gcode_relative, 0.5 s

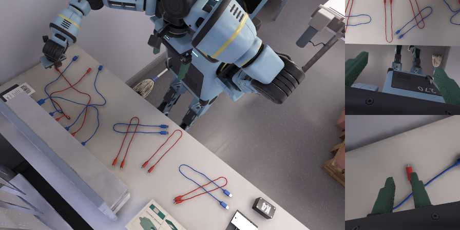R 560 -473 67, 7 -49 -87, -99 -12 -1, 27. L 341 133 519, 0 0 -100, 0 -100 0, 110. Base. Camera 685 452 1008, -42 -30 -86, -76 63 15

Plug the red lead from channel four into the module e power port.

T1 G91 G1 X-4.6 Y-5.6 Z-15.8 A2.1 B0.4 C-0.1 S23.8
